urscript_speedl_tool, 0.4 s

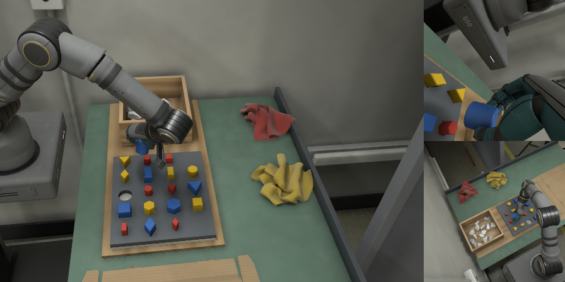R -148 762 817, 4 89 45, -92 -14 36, 30, tips 14 17 104, 18 59 105, 4 60 105. Base. Camera 897, 3 67 74, 100 -5 0

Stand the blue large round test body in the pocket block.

speedl(in_tool([0.174, 0.006, -0.028, -0.09, -0.53, -0.33]), a=5)
rq_move(207)
set_thumb([-0.003, -0.002, 0.002])
set_index([0.000, 0.000, 0.000])
set_middle([0.000, -0.002, -0.003])
set_base([0.000, 0.000, 0.000])
